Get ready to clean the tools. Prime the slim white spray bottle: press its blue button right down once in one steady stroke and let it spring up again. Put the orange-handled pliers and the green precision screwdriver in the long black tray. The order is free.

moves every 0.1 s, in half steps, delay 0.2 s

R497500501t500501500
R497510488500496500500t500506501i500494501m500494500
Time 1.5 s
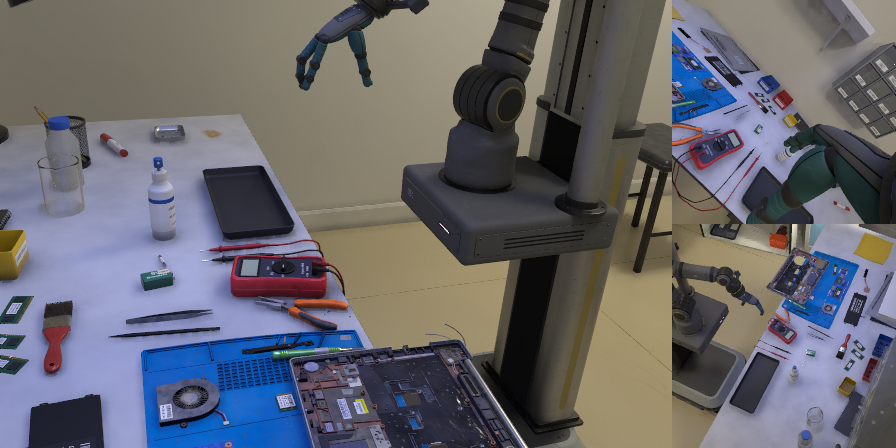C526 R504564501500600500404500471081t513490603i518589604m503589605e592518558

R493524468500490500500t500511501i500489501m500488500
R491544440500482500500t500515501i500488501m500488500
R487562419500474500500t500513500i500489500m500488500
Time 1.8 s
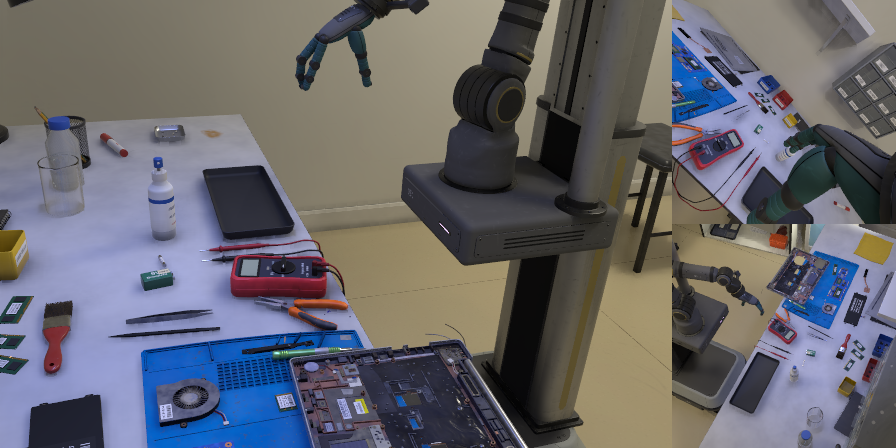C526 R504565500500600500405500470080t513493604i518585605m503587605e591518557

R486574403500470500500t500511500i500489500m500488500
R486580394500466500500t500512500i500489500m500488500
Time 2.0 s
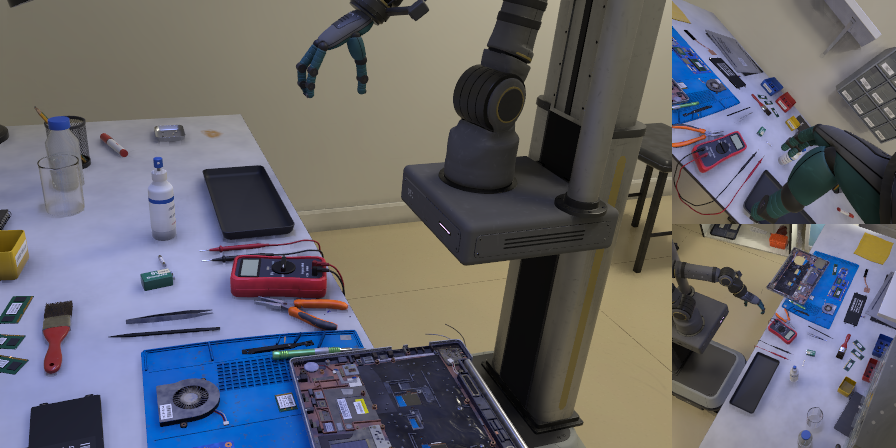C526 R504568496500600500406500466063t513502605i518577606m503578605e587517555

R486584389498466499500t500512500i500489500m500488500
R485584387498464499500t500502500i500498500m500498500
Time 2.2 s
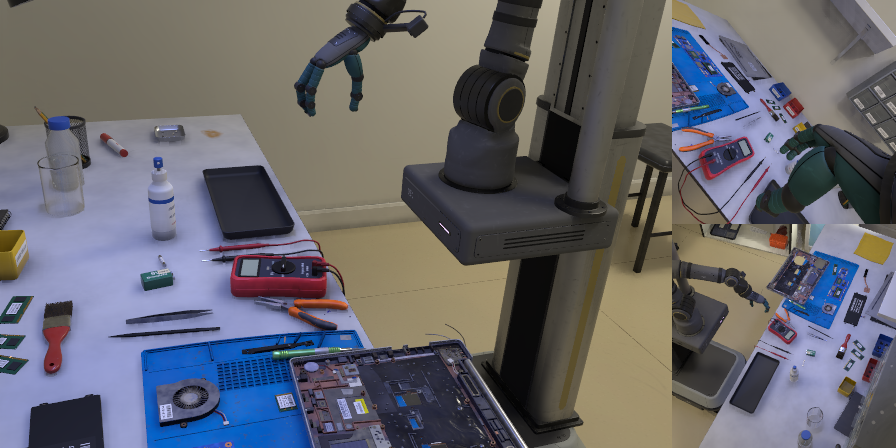C526 R503574488500600501409500458050t513508605i518571606m503571605e582515552

R485584387497464501500t501509498i500494499m500497499
R485586387497464501500t500501500i500496500m500497500
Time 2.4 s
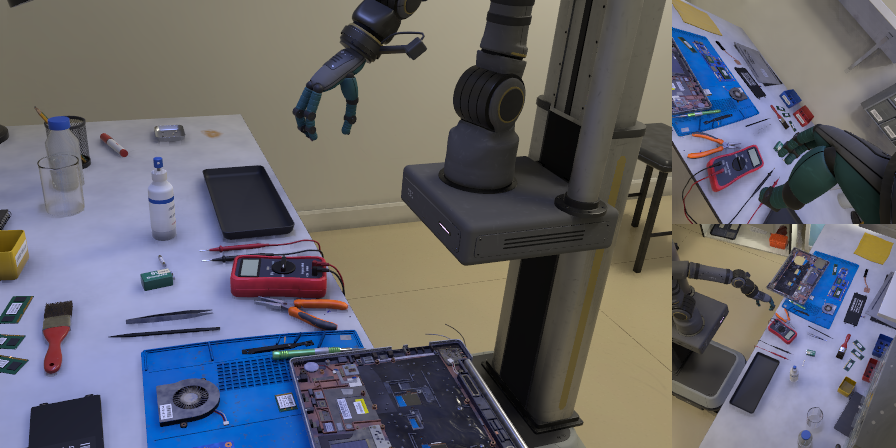C526 R502580479500600501414501450036t513515605i518564606m503564605e575515547

R485590391497464501500t500503500i500495500m500495500
R485594396497466501500t500499500i500499500m500498500
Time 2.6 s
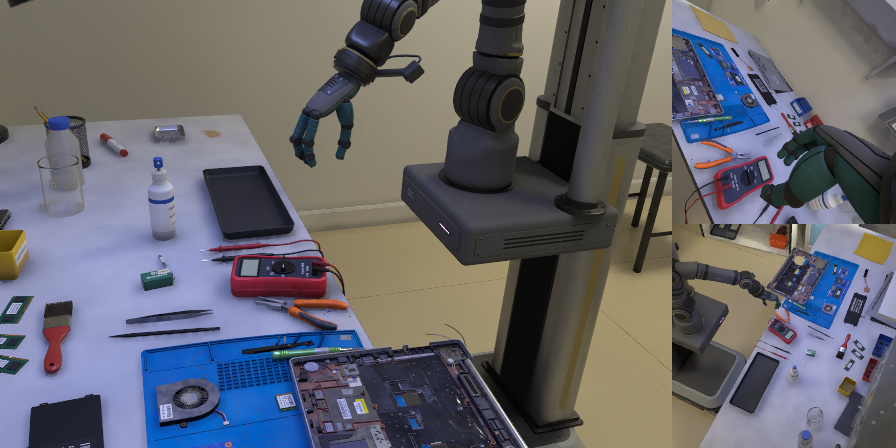C526 R501587470500600501419501441033t513518604i518563605m503564605e568516541

R486602407498466499500t501512498i500492498m500497499
R488612422500466500500t500501500i500499500m500499500
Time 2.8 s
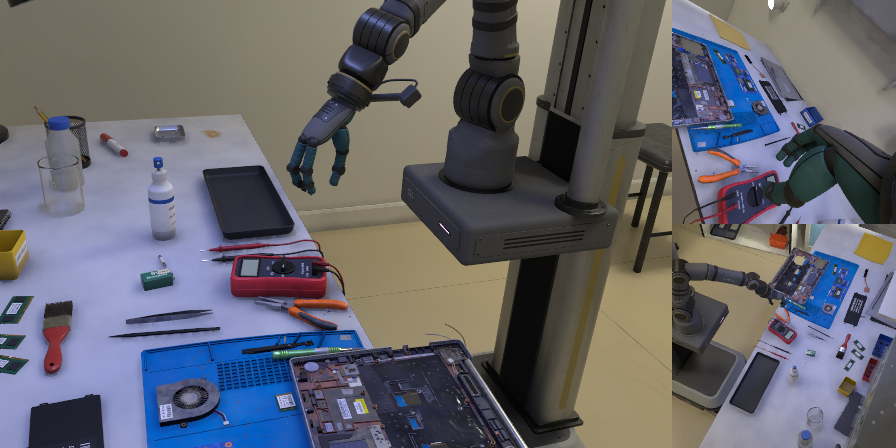C526 R500594462500600501425501434030t513518604i518560605m503561605e561517535

R490614442499468502500t500506499i500495499m500497500
R494610462497472501500t499496501i500503501m500500501
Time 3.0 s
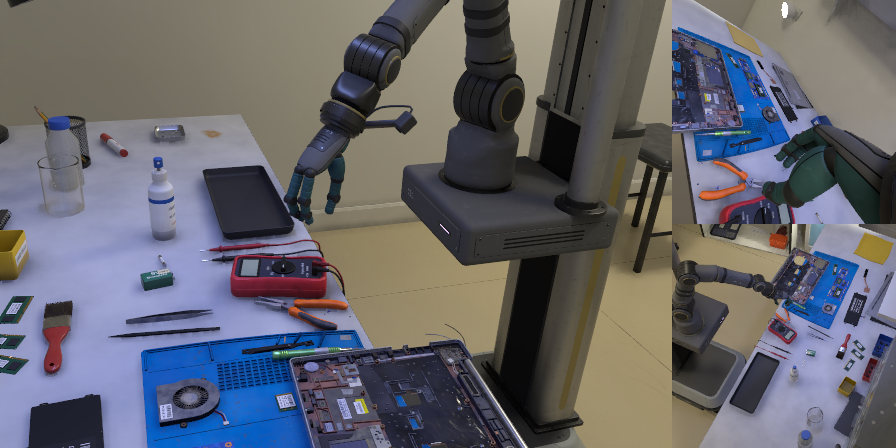C526 R499602454500600501431501427023t513523604i518557605m503560605e555521530

R497594479497480501500
R498576490
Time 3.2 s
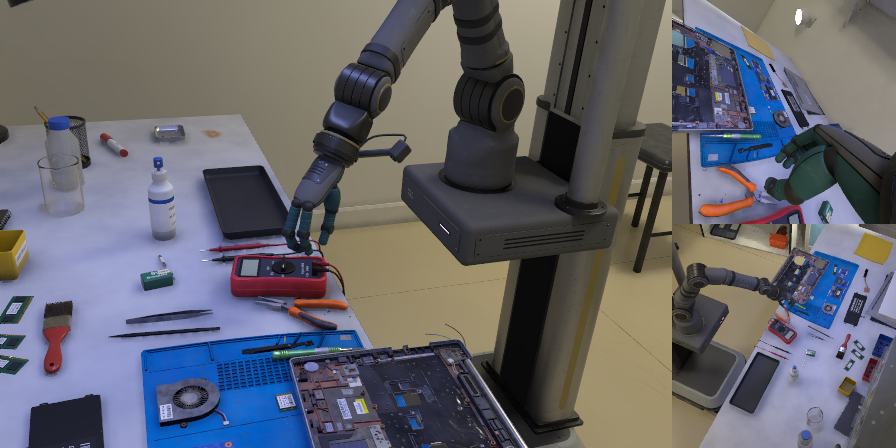C526 R498611449500600501438501422022t513523604i518556605m503559605e549524525

R497552496
R498530499t500499500
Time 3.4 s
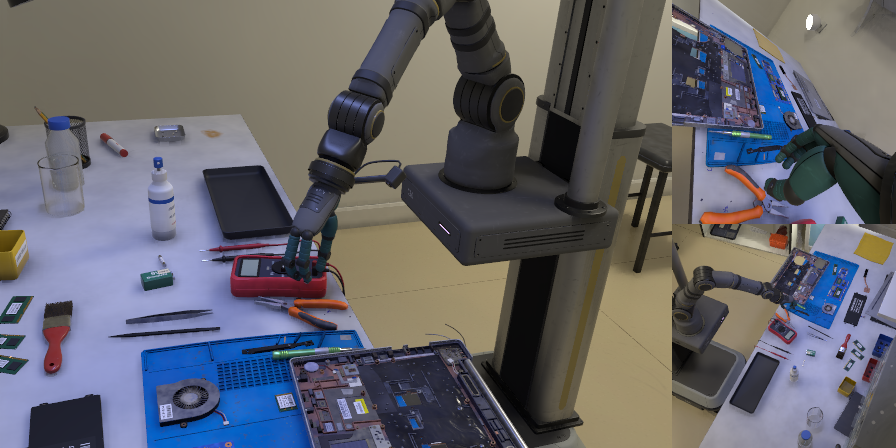C526 R498619447500600501443501418025t513521604i518558605m503559605e546527523

R499514502
hold
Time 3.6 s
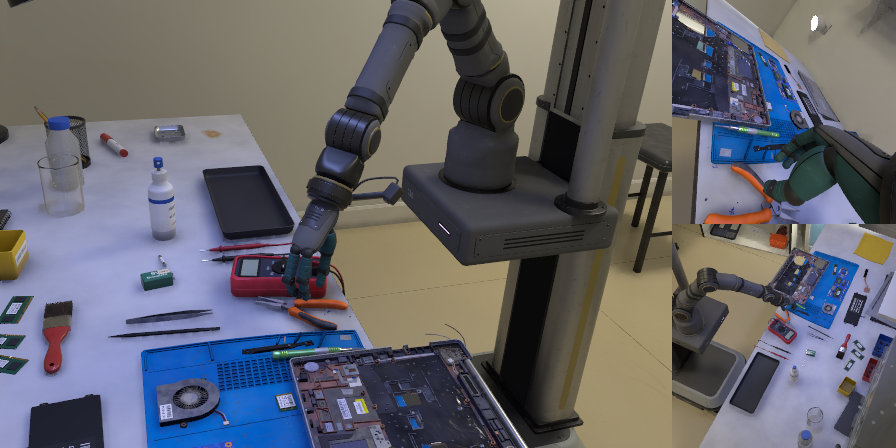C526 R498623447500600500443500418026t513520604i518559605m503559606e545528522

hold
hold
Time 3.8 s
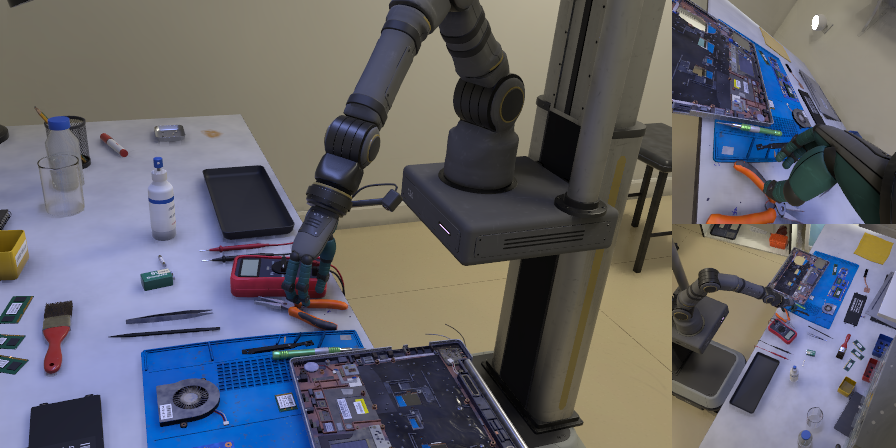C526 R498624447500600500443500418027t513520604i518559605m503559606e544529521

hold
hold
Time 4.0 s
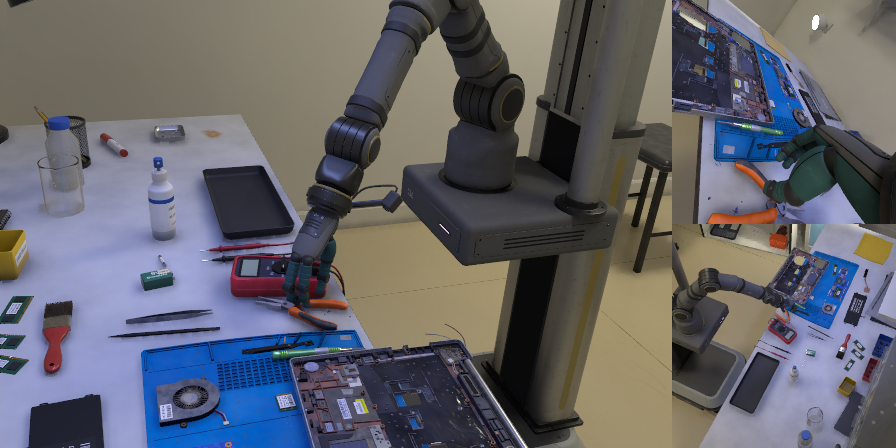C526 R498624447500600500443500418027t513520604i518559605m503559606e544529521

hold
R497498501
hold
hold
R499498502
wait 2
R498516504500502500500
R498532504500504500500
R498548504500506500500
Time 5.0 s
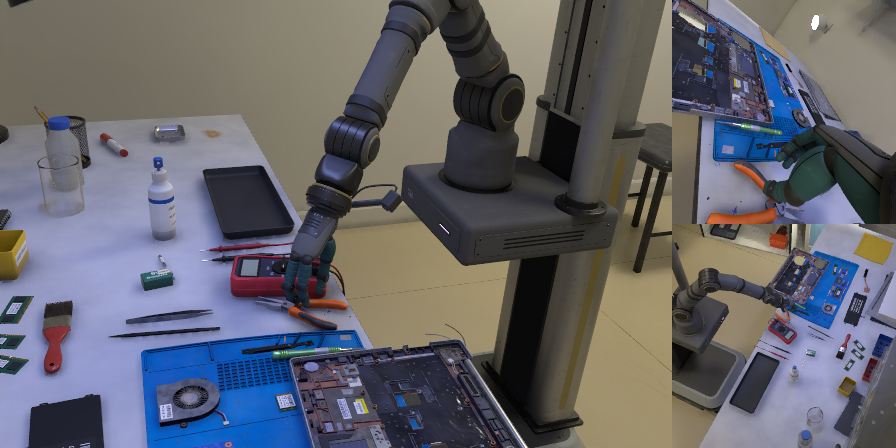C526 R498624447500600500443500418027t513520604i518559605m503559606e544529521

R498550504
R498544504
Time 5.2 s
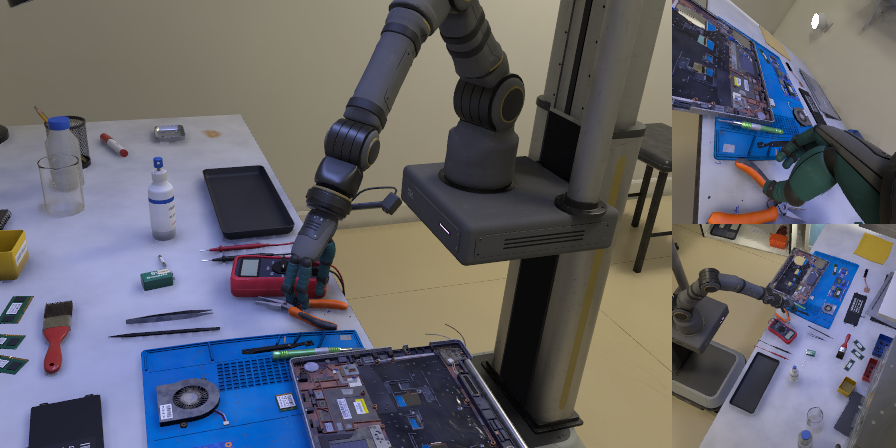C526 R498627447500600500442500418027t513520604i518559605m503559606e544530519

R499534502
hold
